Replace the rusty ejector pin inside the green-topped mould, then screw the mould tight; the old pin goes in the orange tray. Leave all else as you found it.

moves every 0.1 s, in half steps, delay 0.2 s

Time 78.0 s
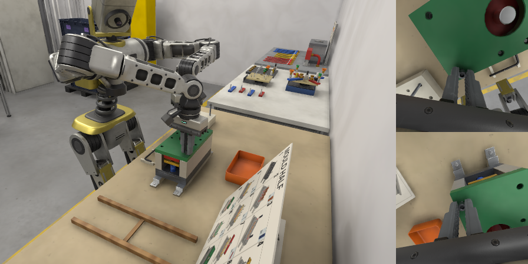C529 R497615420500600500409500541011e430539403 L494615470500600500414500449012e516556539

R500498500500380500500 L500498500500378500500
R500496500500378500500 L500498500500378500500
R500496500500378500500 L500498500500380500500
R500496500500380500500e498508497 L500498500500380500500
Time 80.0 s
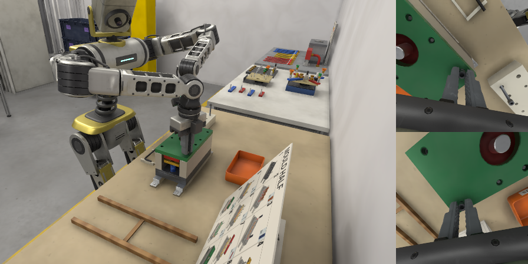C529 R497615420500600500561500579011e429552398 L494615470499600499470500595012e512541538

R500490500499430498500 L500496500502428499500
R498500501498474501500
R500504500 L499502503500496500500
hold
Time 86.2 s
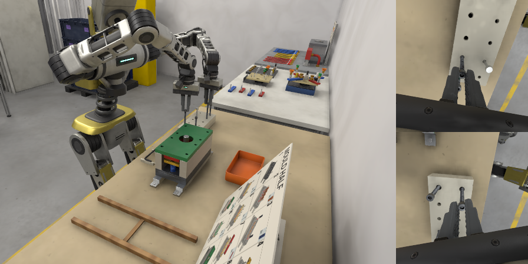C529 R492620513500600499401500512011e457528462 L518620538500600500411500545012e501553607

R500512500e506512494 L500512500
R500512500e505510497 L500512500
R500512500e503508498 L500512500
R500510500 L500512500
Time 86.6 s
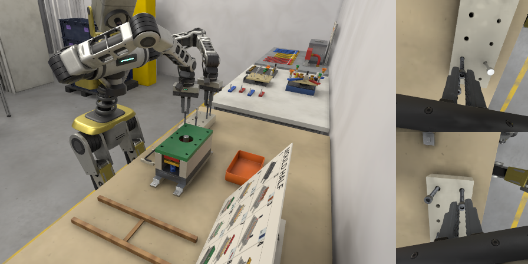C529 R492622513500600499401500512011e459531461 L518622538500600500411500545012e502553606

R500508500 L500508500
L500504500
hold
hold
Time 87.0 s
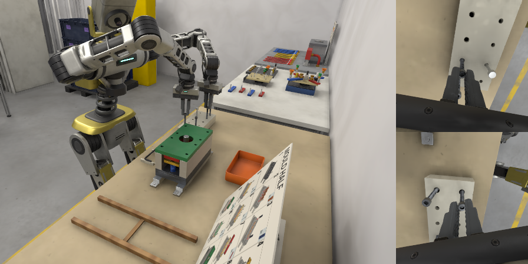C529 R492625513500600499401500512011e460532461 L518625538500600500411500545010e502554606

R500500500500500500515 L500502500500500500514
R500500500500500500513
hold
hold
R500494500 L500498500
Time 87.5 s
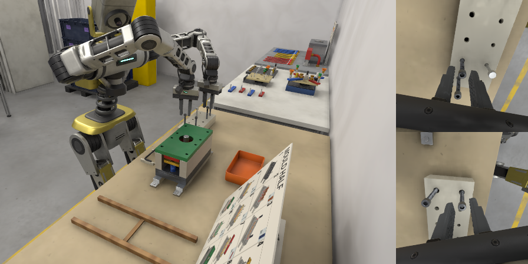C529 R492625513500600499401500512024e460532461 L518625538500600500411500545024e502554606

R500484500 L500496500
R500468496500496500500 L500490500
R502450487500488500500 L500484500
R501440469502476499500 L498478501
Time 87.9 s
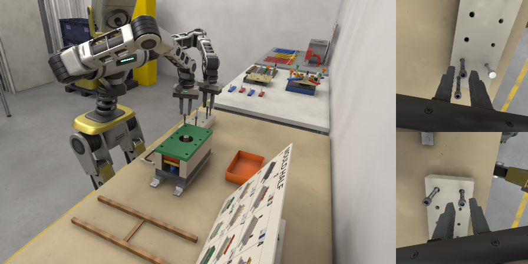C529 R492623513500600499401500512024e459532460 L518624538500600500411500545024e502554606

R501438446502462499500 L498472501
R503448425500452500500 L494470501e495490503
R505468407500446500500 L490470503e492488507
R504486399501444502500 L484470509500500500503
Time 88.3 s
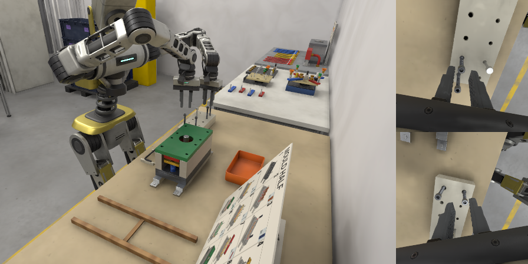C529 R492611506501600500400501494024e455526452 L518620538500600500411500545024e501553607

R504496394501446502500 L476468511
R503498397498448501500 L473466513500500500495
R503498397497450499500 L471464514
R505498396498450501500 L471466514
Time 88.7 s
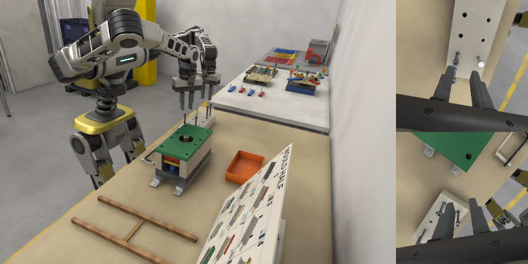C529 R493607485500600501410501456024e450527432 L515613539500600500411500545027e499552610

R505498396500448500500 L472470511
R504498399500450500504 L478474510
R504498406500454500500 L484480509
R503500425498462501500 L490486506
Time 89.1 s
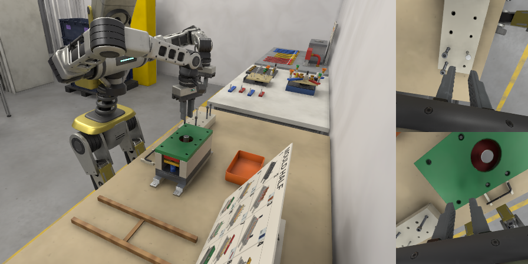C529 R495606463500600501433501426024e442532417 L509606542500600499411500545022e495552613

R503500450497474499500 L493490504
R502500471499486498500 L495494503
R500500488
R499500498500500500503
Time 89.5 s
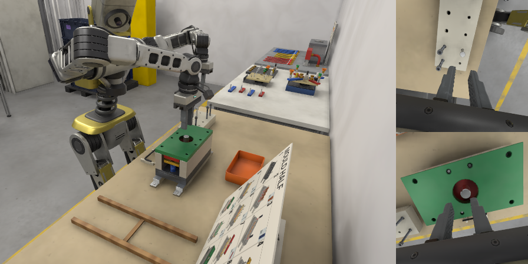C529 R495606447500600500456500410028e436535409 L506602543500600500411500545022e494553615

hold
R501498502500500500494
hold
R500500500
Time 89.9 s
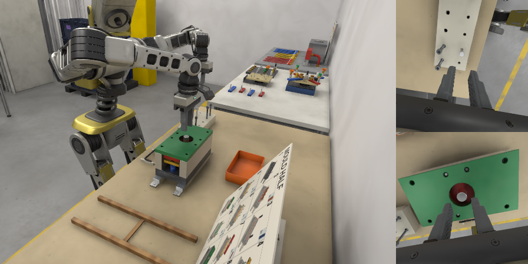C529 R495606445500600500458501409031e435536408 L506602544500600500411500545022e494553615

hold
hold
R500512500
R500524500498500501500
R500538500
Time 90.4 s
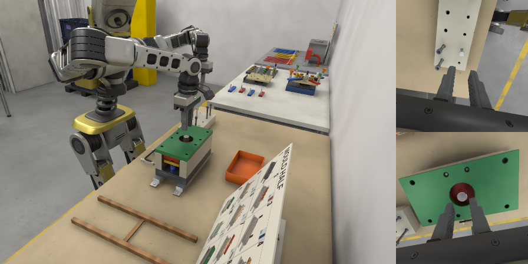C529 R495606445501600501458501409025e435536408 L506602544500600500411500545022e494553615

R500542500
R500542500
R500536500
R500530500
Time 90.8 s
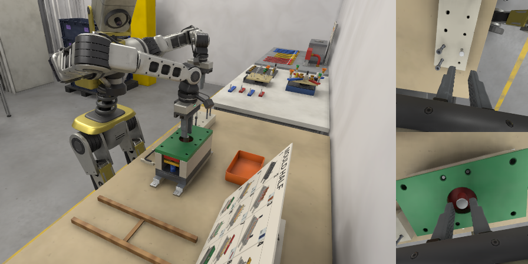C529 R495614445500600500458500409025e437539408 L506602544500600500411500545022e494553615

R500522500
R500514500
R500506500500500500518
R500504500
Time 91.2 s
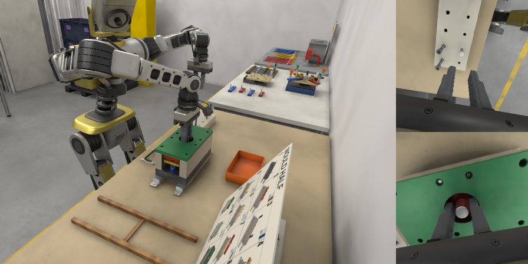C529 R495620445500600500458500409025e438542408 L506602544500600500411500545022e494553615

hold
R500504500
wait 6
R500494500
R500484500
R500464500
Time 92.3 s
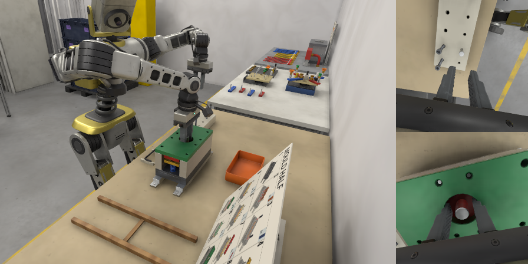C529 R495620445500600500458500409034e438543407 L506602544500600500411500545022e494553615

R500446500500500500500
R497440488e481468499
R491444468
R481462439
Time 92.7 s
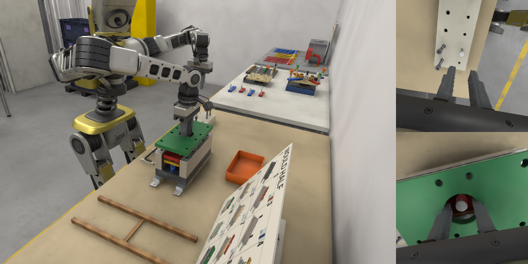C529 R495614445500600500458500409034e437540407 L506602544500600500411500545022e494553615

R473484416
R468498403
R468500401
R468498403
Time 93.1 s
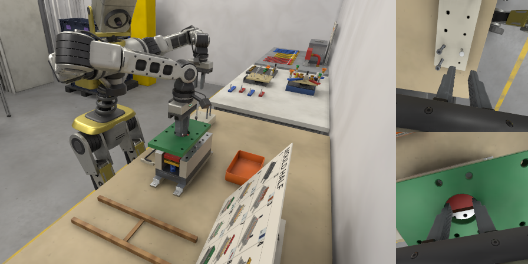C529 R491608430500600500459500409034e428538402 L506602544500600500411500545022e494553615

R468498403
R469498402e452508481
R469498402
R469496402 L500500500
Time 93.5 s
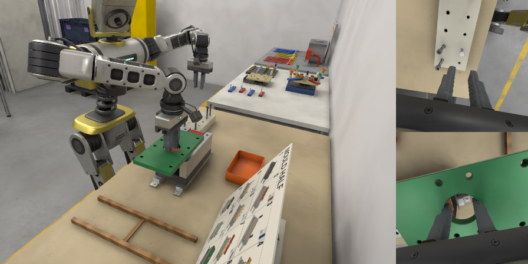C529 R484609409500600500459500409034e416542395 L506602543500600500411500545022e494553615

R468498403
R468502403
R470510407
R473532416
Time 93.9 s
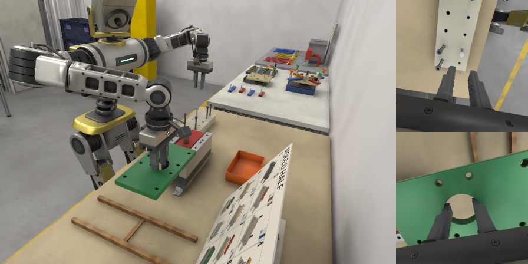C529 R478610387500600500459500409034e407545392 L506602543500600500411500545022e494553615

R478556430
R484578452e507526496
R492586470
R495584482
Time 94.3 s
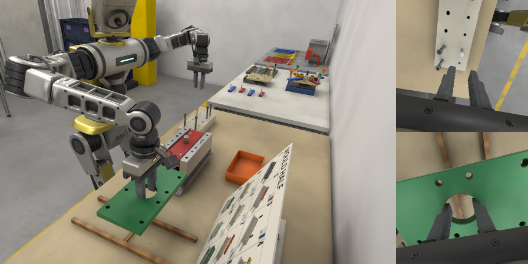C529 R473620370500600500458500409034e404550390 L506602543500600500411500545022e494553615

R496576486
R498552492
R498528497
R500508500
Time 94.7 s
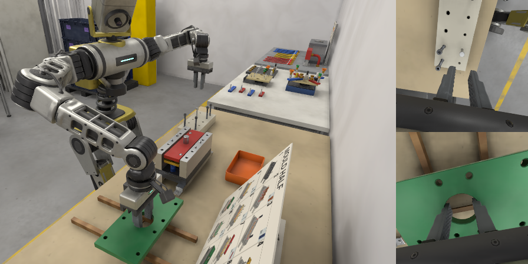C529 R471639366500600500458500409034e408558389 L506602543500600500411500545022e494553615

hold
hold
hold
hold
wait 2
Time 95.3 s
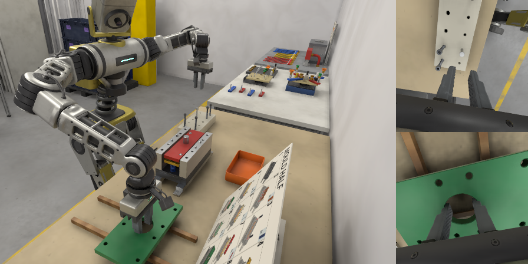C529 R471642365500600500458500409034e409560389 L506602543500600500411500545022e494553615

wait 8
R501502502
R501510502
R499512503
R500508500
R500502500497500499500
R501496502497500499490
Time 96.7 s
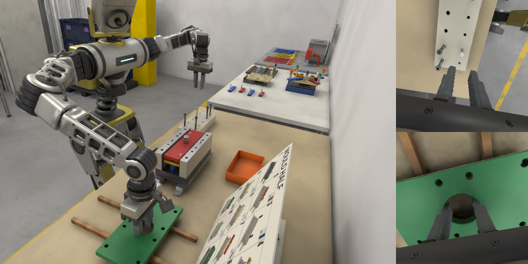C529 R471645366500600500458500409034e409561389 L506602543500600500411500545022e494553615

R499496503500500500490
R497500502500500500497
hold
hold
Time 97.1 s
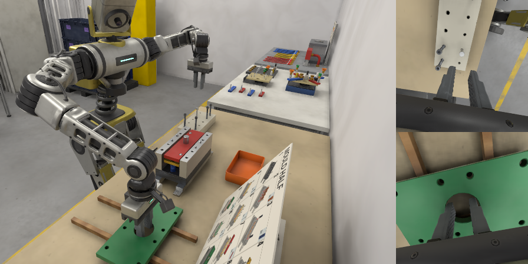C529 R472645366500600499459499409024e409561389 L506602544500600500411500545022e494553615

R500500500
hold
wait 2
R500488500
R500472500
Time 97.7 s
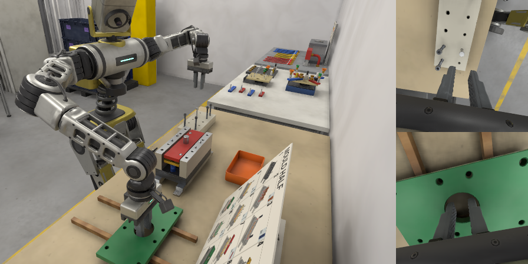C529 R471645366500600499458499409021e409561389 L506602543500600500411500545022e494553615

R502452503
R502438508
R505418516
R507406528
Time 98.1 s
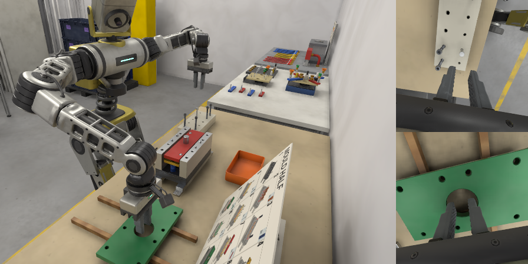C529 R471639366500600499458499409021e408559389 L506602543500600500411500545022e494553615

R513406543e490454506
R518414556501500502505
R524434574
R529458591
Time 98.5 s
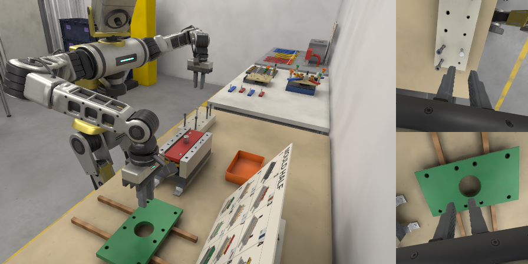C529 R473621372501600499458499409021e404551390 L506602543500600500411500545022e494553615

R533480601
R534492603
R534498603e541480516
R533500606503502501505e546478520
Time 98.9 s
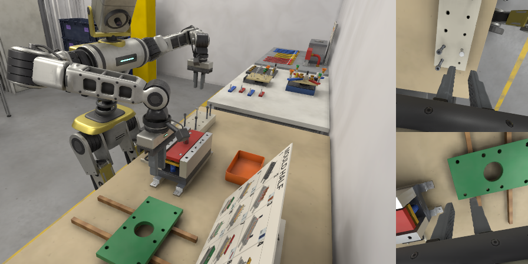C529 R479610391500600499458499409026e407545392 L506602543500600500411500545022e494553615

R533500606
R533498606502500499500
R533498606
R532498604
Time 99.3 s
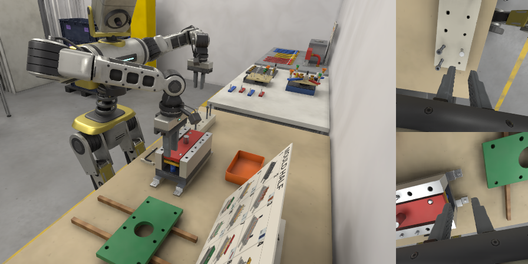C529 R486610413499600499458499409031e417541396 L506602543500600500411500545022e494553615

R531498598
R529498587502500499505e555488540
R521500564
R513500539501500502496
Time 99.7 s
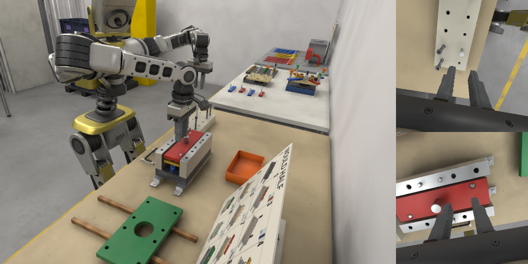C529 R492610435500600499458499409031e430539403 L506602543500600500411500545022e494553615

R505500518
R503498505502500499500
hold
R499500498
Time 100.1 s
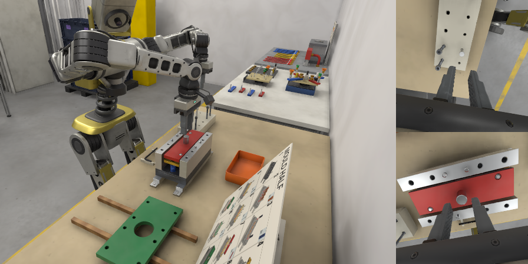C529 R495610445499600500458500409032e436537408 L506602543500600500411500545022e494553615

hold
hold
hold
R500512500
R502524499497498499500
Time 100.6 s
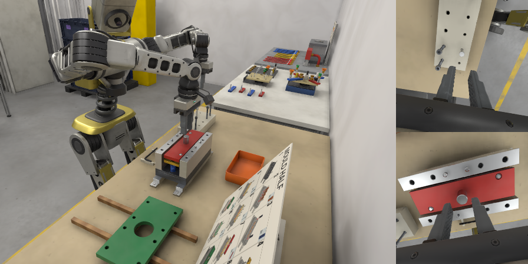C529 R495610445500600501458500409032e436537408 L506602543500600500411500545022e494553615

R502538499
R500542500
R500538500
R500528500
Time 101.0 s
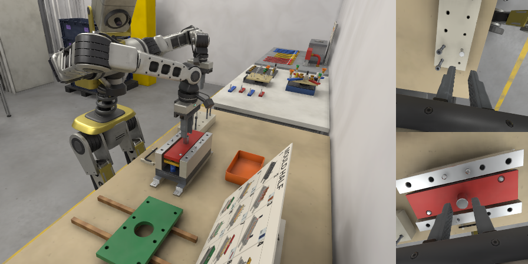C529 R495614445500600500459500409032e437539408 L506602543500600500411500545022e494553615

R500516500
hold
hold
R500500500500500500475
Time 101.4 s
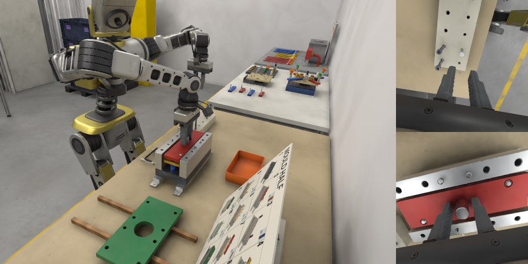C529 R495620445500600499459500409032e438542408 L506602543500600500411500545022e494553615

hold
hold
hold
hold
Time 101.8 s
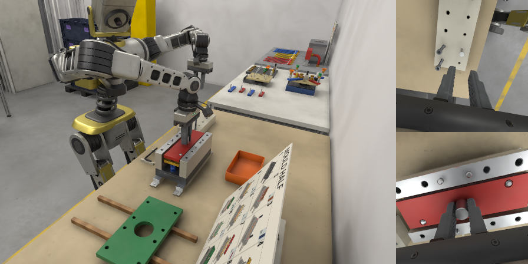C529 R495621445500600499459500409019e438542408 L506602543500600500411500545022e494553615

hold
R500490500
R500480500
R500462500
R500448500
R497436495
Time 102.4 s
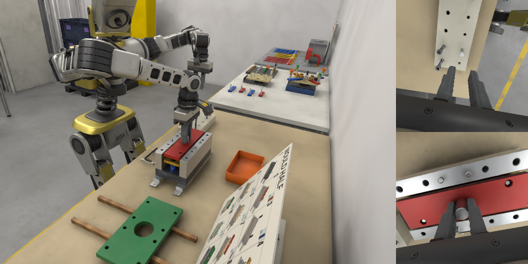C529 R495618445500600499459499409019e438542408 L506602543500600500411500545022e494553615

R489436485
R471454461e456478479
R451478436e435490463
R439494422e423504454
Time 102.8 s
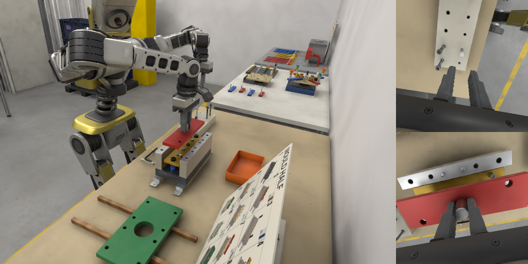C529 R494606443500600500459500409019e434537407 L506602543500600500411500545022e494553615

R436500417e417510456
R436502417e415514461
R436502417e415518468
R435500415e415524473
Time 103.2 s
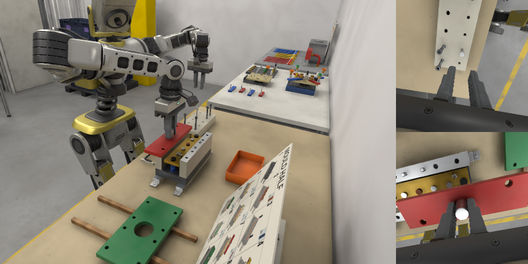C529 R481605426500600500459500409019e418537398 L506602543500600500411500545022e494553615

R434500418e416524479
R434500418e418526485
R436502417e421528490
R436504417
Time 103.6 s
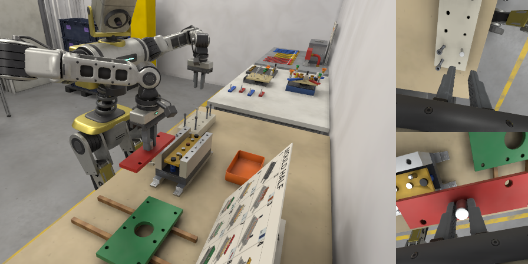C529 R467606407500600500459500409019e400541391 L506602543500600500411500545022e494553615

R437508419
R443528424
R449550432
R462574450
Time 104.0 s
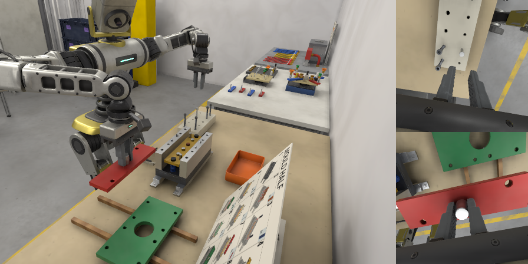C529 R454608389500600500459500409019e383549389 L506602543500600500411500545022e494553615

R474588467e487538498
R484590479e496532498
R489582485
R495558491
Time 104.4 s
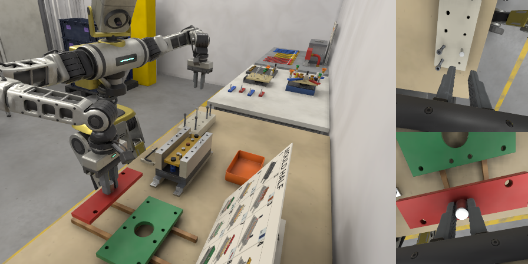C529 R446625379500600500459500409019e376557389 L506602543500600500411500545022e494553615

R497534495
R499512498
hold
hold
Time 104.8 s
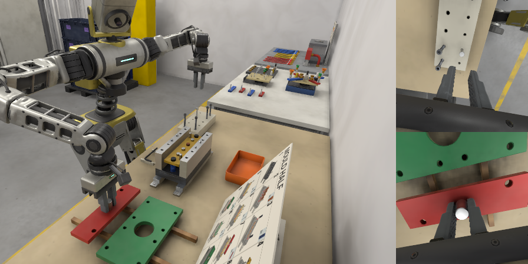C529 R445637377500600500459500409019e377560389 L506602543500600500411500545022e494553615

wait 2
R500504500
R498510501500502500500
R498516501
R499518503
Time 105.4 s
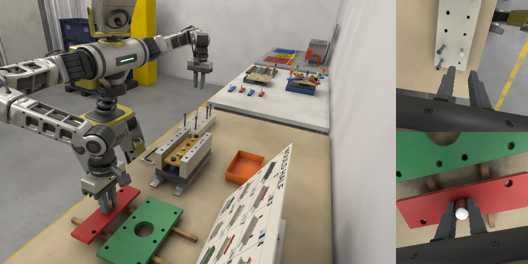C529 R445638377500600500458500409019e377560389 L506602543500600500411500545022e494553615

R501514502
R500508500
hold
R500502500500500500515e493508500
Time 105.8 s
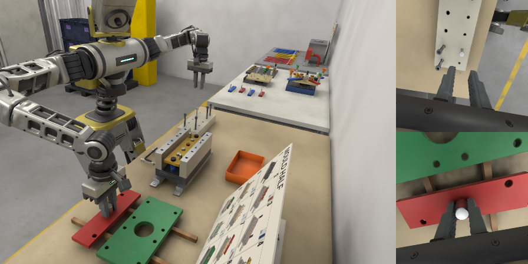C529 R445642378500600500458500409019e378561389 L506602543500600500411500545022e494553615

hold
hold
hold
hold
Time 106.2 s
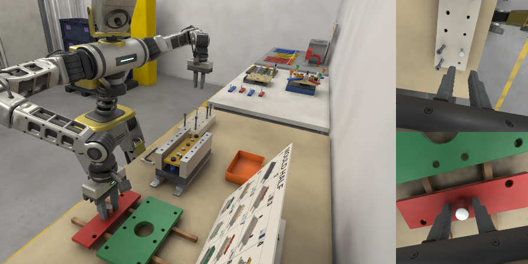C529 R445642378500600500458500409034e378562389 L506602543500600500411500545022e494553615

hold
R500488500
R501472502
R508454509
R514440520
R526430538
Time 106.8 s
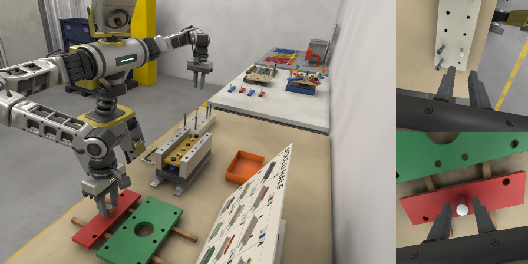C529 R445638378500600500458500409034e377562389 L506602543500600500411500545022e494553615

R539428552
R547430561
R551436568503500501503
R555448572e561466497
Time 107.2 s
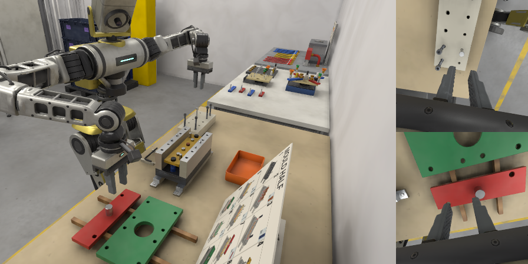C529 R452623387500600499458499409034e379559389 L506602543500600500411500545022e494553615

R558464577500500500493e567462501
R561478582
R562490584500500500491
R564498583
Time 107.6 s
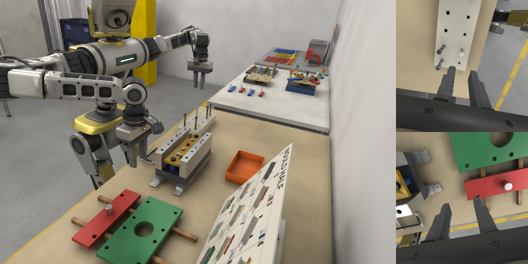C529 R463613403500600500458500409030e391552388 L506602543500600500411500545022e494553615

R564502583502498499497
R565502585
R563502586
R562500584e586486538
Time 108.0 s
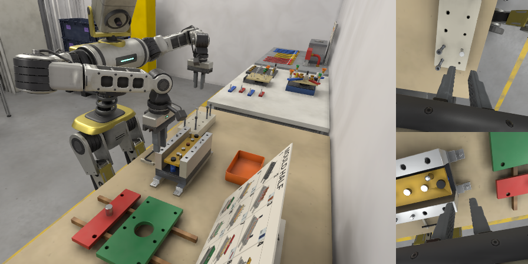C529 R477613421500600500458500409025e409548391 L506602543500600500411500545022e494553615

R561502582500500500496e585490543
R558502577e577494546
R552502570502500499500e567498545
R538500550
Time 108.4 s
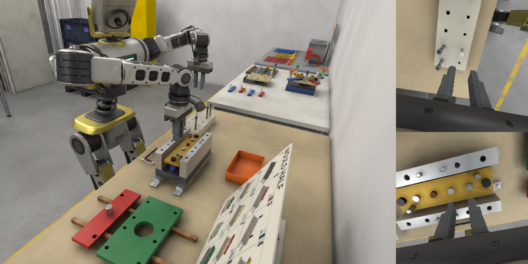C529 R490613440500600500458499409021e428546399 L506602543500600500411500545022e494553615

R524500530
R511502515
hold
hold
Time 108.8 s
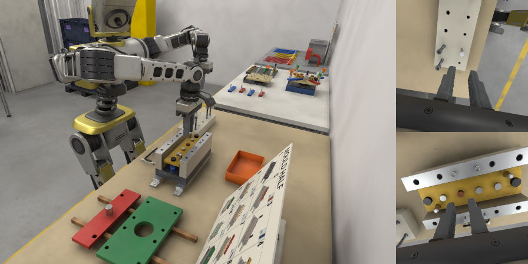C529 R497613449500600500458500409021e439546407 L506602543500600500411500545022e494553615

hold
R501508497
R501520497
R499530498
R500536500
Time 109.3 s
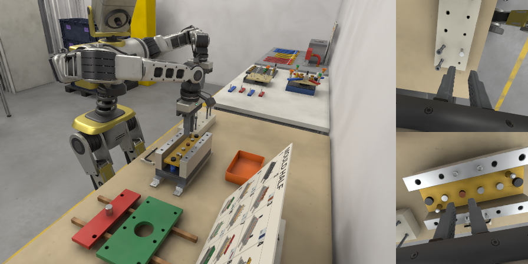C529 R497614450500600500458500409021e440546407 L506602543500600500411500545022e494553615

R500538500
R502534499
R500528500
R500520500
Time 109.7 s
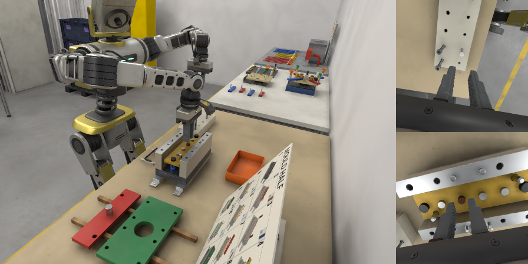C529 R497621449500600500458500409021e441550407 L506602543500600500411500545022e494553615

R500512500
R500506500
hold
hold
